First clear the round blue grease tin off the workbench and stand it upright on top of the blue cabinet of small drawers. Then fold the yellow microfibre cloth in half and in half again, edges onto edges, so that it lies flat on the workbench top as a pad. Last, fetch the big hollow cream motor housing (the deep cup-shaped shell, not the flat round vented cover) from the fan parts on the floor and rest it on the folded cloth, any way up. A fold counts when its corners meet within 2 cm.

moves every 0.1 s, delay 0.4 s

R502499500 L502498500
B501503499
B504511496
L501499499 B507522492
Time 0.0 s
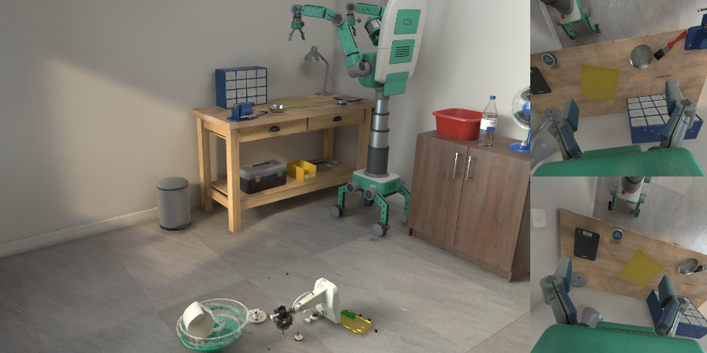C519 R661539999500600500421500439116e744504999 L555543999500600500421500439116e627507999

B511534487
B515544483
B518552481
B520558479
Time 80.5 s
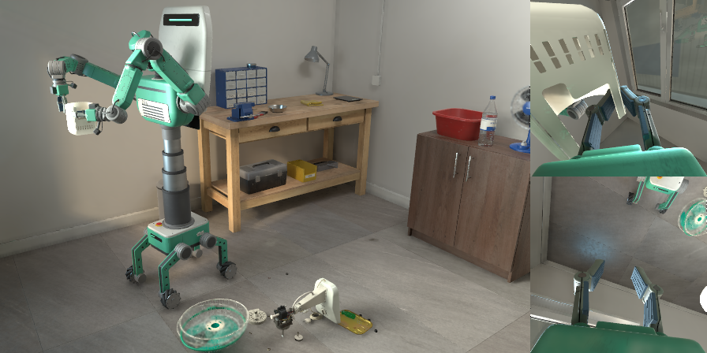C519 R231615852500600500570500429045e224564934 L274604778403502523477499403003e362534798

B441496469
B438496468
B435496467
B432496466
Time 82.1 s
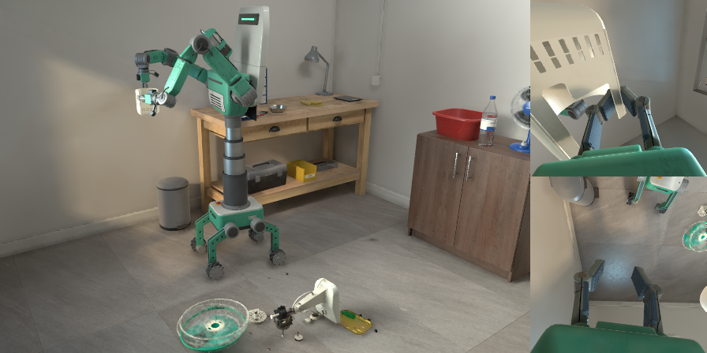C519 R312615975500600500538500407045e335564999 L323604890419502559441499419003e411534873

B424496461
B425496461
B426495462
B427495463
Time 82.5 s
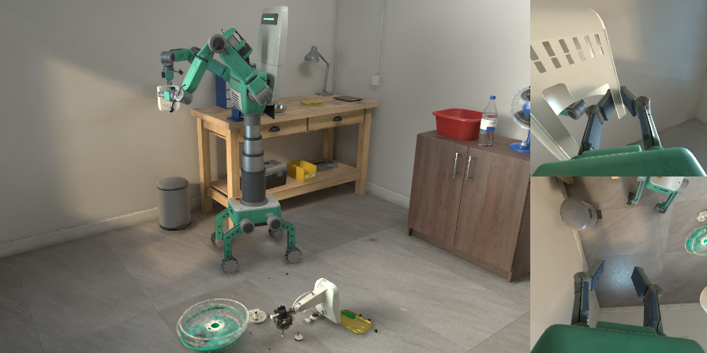C519 R345615999500600500527500404045e377564999 L346604918427502568432499427003e432534892

B429496464
B431496465
B433496466
B436496468
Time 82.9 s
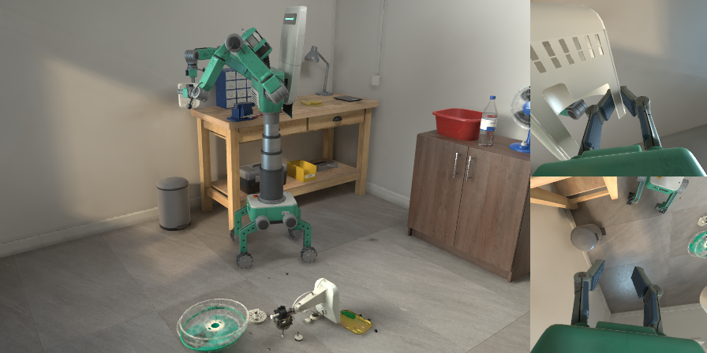C519 R379615999500600500516500401045e420564999 L371604943435502576424499435003e453534907

B439496469
B442496470
B444496471
B448496474
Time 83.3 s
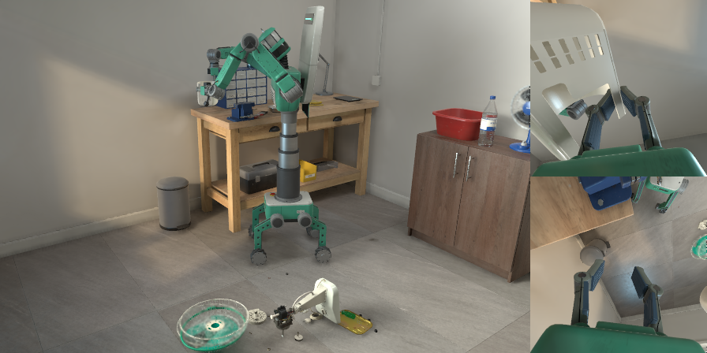C519 R413615999500600500506500400045e461564999 L396604963443502582418499443003e474534919

B452496476
B455497477
B458497478
B463497481
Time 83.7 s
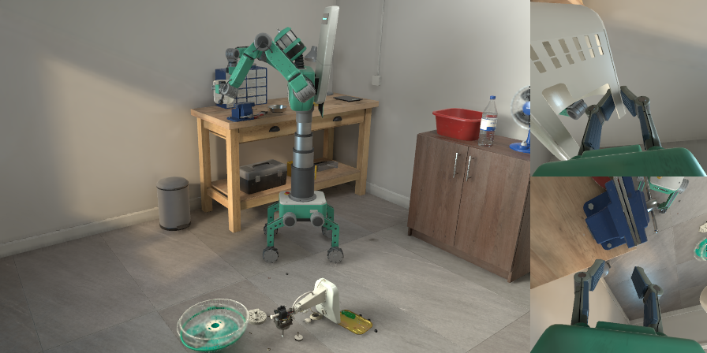C519 R443615999500600500497500400045e497564999 L418604978450502587413499450003e493534927

B467497483
B471498485
B475498487
B480499490
